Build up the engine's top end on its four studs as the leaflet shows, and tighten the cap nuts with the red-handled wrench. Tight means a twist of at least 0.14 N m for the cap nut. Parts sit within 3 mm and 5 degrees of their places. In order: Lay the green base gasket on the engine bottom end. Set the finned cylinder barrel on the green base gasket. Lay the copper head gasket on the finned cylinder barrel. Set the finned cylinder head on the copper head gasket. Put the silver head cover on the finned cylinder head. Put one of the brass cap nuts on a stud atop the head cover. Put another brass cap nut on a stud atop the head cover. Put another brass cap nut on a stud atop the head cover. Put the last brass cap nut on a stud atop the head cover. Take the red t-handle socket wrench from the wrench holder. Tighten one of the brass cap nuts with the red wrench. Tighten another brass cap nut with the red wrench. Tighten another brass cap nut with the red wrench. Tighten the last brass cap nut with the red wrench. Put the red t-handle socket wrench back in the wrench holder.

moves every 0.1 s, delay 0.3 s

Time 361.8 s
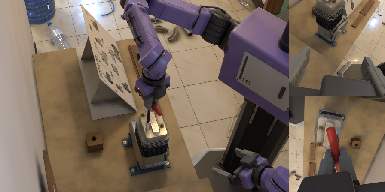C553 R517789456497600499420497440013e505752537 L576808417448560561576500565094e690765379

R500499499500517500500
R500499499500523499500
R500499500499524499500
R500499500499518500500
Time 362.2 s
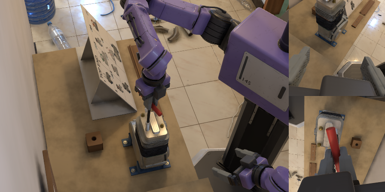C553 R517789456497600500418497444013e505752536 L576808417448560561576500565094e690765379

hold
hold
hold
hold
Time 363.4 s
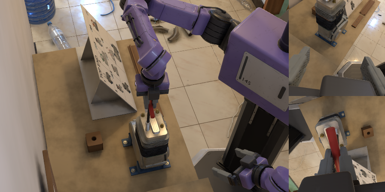C553 R517789456497600501401498489014e504753536 L576808417448560561576500565094e690765379

hold
R500499499500508500500
R500499499500514500500e498504498
R500499499500519500500
R499499499500520500500
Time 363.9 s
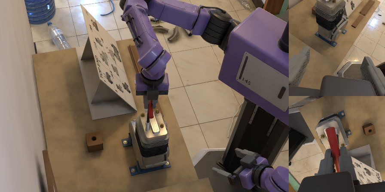C553 R517789456498600501400498492014e504753536 L576808417448560561576500565094e690765379

R500499499500515500500
R500499500500510500507
hold
hold
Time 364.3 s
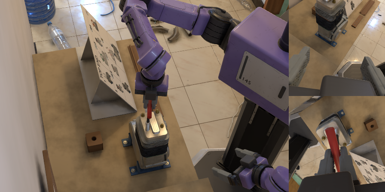C553 R517789456498600501400498509015e504754536 L576808417448560561576500565094e690765379

R500499500500503500507
hold
hold
hold
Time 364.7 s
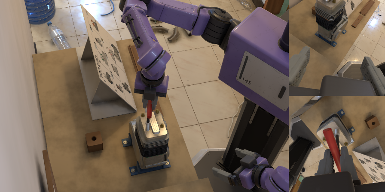C553 R517789456498600501401498513016e504754536 L576808417448560561576500565094e690765379

R500499499500496500500
R500499499500490500500
R500499499500484500500
R501499500500483500507
R501498500500488500507
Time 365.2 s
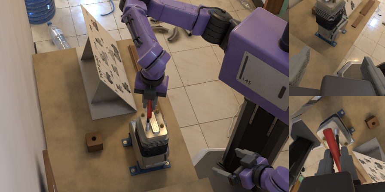C553 R517789456498600501400498509015e504754536 L576808417448560561576500565094e690765379

R501496501500493500507
R501492500
R501487500
R500482500
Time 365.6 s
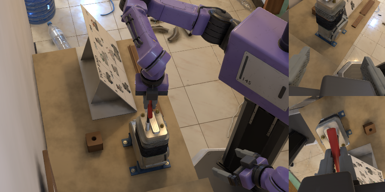C553 R517789456498600501400498493013e504753536 L576808417448560561576500565094e690765379

R500480500
R500485500
hold
R500497500
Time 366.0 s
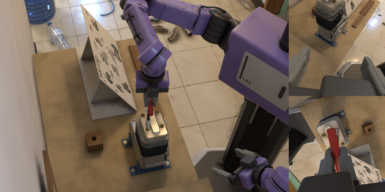C553 R517784456498600501400498493013e505751535 L576808417448560561576500565094e690765379

hold
hold
R502499504500492500504
R505500510500484500500
R510500520500479500500
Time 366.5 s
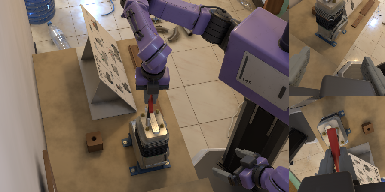C553 R517782456498600501400498493013e505750535 L576808417448560561576500565094e690765379

R515500529500477500500
R518499536500476500500
R518498538500476500500
R514498532500476500500
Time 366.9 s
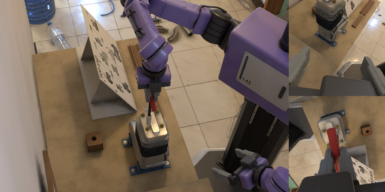C553 R518782459498600500403498476013e505751540 L576808417448560561576500565094e690765379

R510499522501474500500
R506500512501463500500
R503500505501450500500
R501500501500440500500
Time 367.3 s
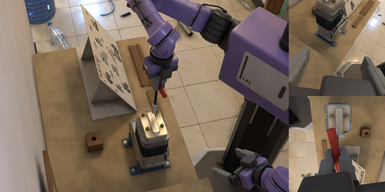C553 R523781471497600499414497450013e507753550 L576808417448560561576500565094e690765379

R500500500500436500500
R500500501500435500500
R501500501500435500500
R501499501500435500500
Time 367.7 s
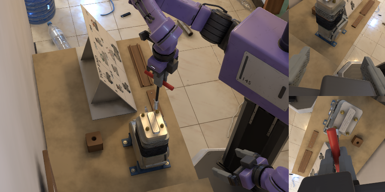C553 R525782472498600498455498411013e508752551 L576808417448560561576500565094e690765379

R501500500500435500500e501500500
R500499500500435500500
R500500499500434500500
R500500499500434500500
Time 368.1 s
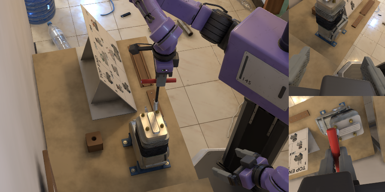C553 R525782472500600498529498404013e508751552 L576808417448560561576500565094e690765379

R500500499500434500500
R500500500500435500500
R500500500500435500500
R500499501500435500500
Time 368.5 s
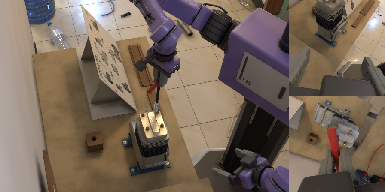C553 R526782472501600498587498451013e509750552 L576808417448560561576500565094e690765379

R500499501500435500500
R500499501500434500500
R500500500500434500500
R500500500500434500500
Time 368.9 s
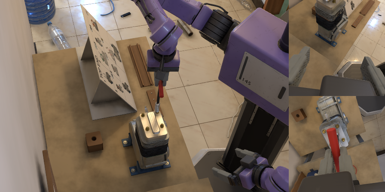C553 R527782473502600500597498525013e509749552 L576808417448560561576500565094e690765379

R500500500500435500500e500500499
R501500500500435499500
R500499500500435500500
R500499500501434500500
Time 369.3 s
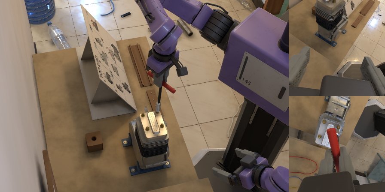C553 R526782474501600501552498585013e510748553 L576808417448560561576500565094e690765379

R500499500500437500500
R500501500500448500500
R500503500500461500500
R499504500500471500500
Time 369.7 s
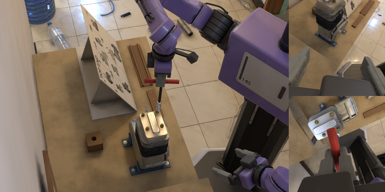C553 R526782474500600503479498598013e510748553 L576808417448560561576500565094e690765379

R500504501500476500500
R500503501500484500500
R500501501500491500500
R500500500
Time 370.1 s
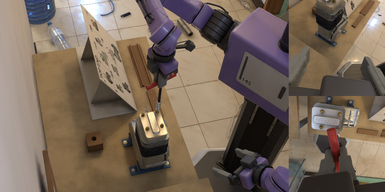C553 R525783474499600502437498578013e510748553 L576808417448560561576500565094e690765379

hold
hold
hold
R500501501
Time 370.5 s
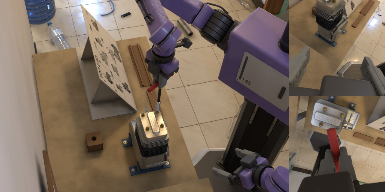C553 R525784474499600502429498570013e510748554 L576808417448560561576500565094e690765379

R500502501
R500504501
R500505500
R500505499
R500505499
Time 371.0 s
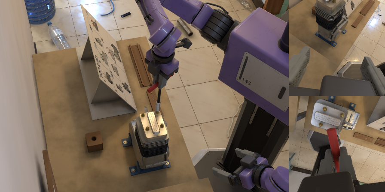C553 R525785474499600502429498570013e510748554 L576808417448560561576500565094e690765379

R501504499
hold
hold
R500500500
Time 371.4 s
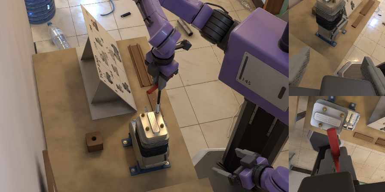C553 R525787474499600502429498570013e510749554 L576808417448560561576500565094e690765379

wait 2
R500500500500511500506
R500500501500524500500
R501500501500542500500
R501499502500555500500
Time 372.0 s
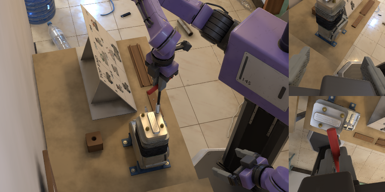C553 R525787474499600502429498570013e510749554 L576808417448560561576500565094e690765379

R502499503500563500500
R502500503500566500500e498507501
R502500502500568499500
R503500502499568499500
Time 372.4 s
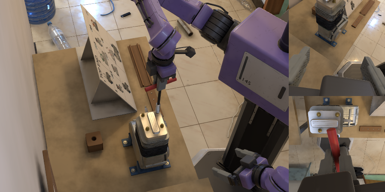C553 R525787475500600503470497595013e510750554 L576808417448560561576500565094e690765379

R502500501499568499500
R502500501499568499500
R502500501499568499500
R502500501499568499500
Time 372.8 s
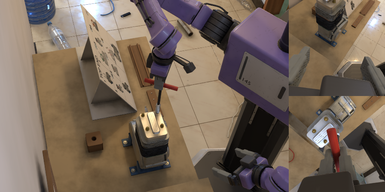C553 R526787475501600502547498588013e509751554 L576808417448560561576500565094e690765379

R502500501500568499500
R502500500500568500500
R503500500500569500500
R503500499500569500500
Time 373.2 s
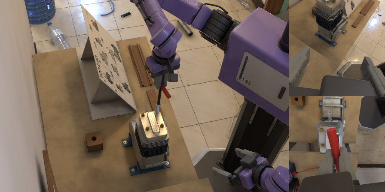C553 R527787475502600500596498529013e509752555 L576808417448560561576500565094e690765379

R503500499500568500500
R502499499500568500500e497505497
R502500499500568500500
R501500499500568500500
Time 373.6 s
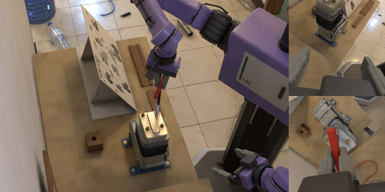C553 R527787474501600498587498451013e509753554 L576808417448560561576500565094e690765379

R501500499500568500500
R501500499500568499500
R501499499500568499500
R501499499500568499500
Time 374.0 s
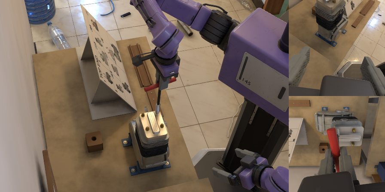C553 R527787473500600498526498404013e508754553 L576808417448560561576500565094e690765379

R501499499500568499500
R500499499501568499500
R499499499501568499500
R499499499501567499500
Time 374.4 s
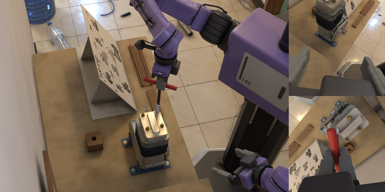C553 R526787473498600498450497414013e508755553 L576808417448560561576500565094e690765379

R499499499500558500500
R499499500500544500500
R499498500
R500496501500508500500
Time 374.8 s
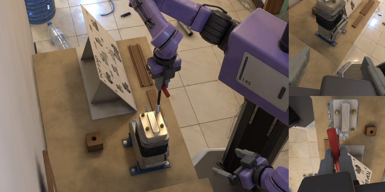C553 R526787474498600500403498475013e507755552 L576808417448560561576500565094e690765379

R500494500
R500493500
R500494500
hold
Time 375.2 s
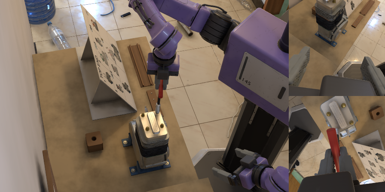C553 R525787474498600501400498503013e507755552 L576808417448560561576500565094e690765379

hold
hold
R501500500500492501492
R502500501500482501500
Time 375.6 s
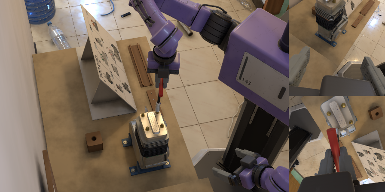C553 R525785474498600501400498502013e507755552 L576808417448560561576500565094e690765379

R502500501500469500500
R502499501500461500500
R502499500500456500500e499500499
R502498500500454500500
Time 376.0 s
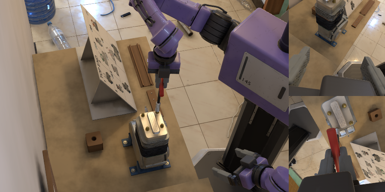C553 R526785474497600500401497490013e507754552 L576808417448560561576500565094e690765379

R502499500500453500500
R501499501500452500500
R501499502500452500500
R501499502500452500500
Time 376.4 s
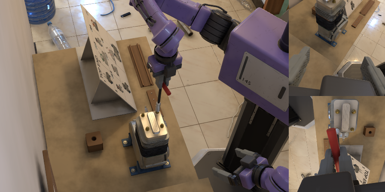C553 R526785474498600499418498443013e507754552 L576808417448560561576500565094e690765379

R501499502500453500500
R501499502500453500500
R500499502500453500500
R500499502500452500500
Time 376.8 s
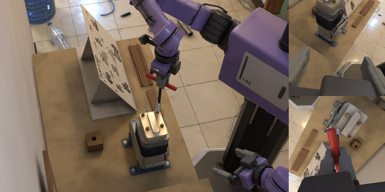C553 R527785473499600498461498408013e508753552 L576808417448560561576500565094e690765379

R500500502500452500500
R500500502500452500500
R499500501500452500500
R499500501500452500500
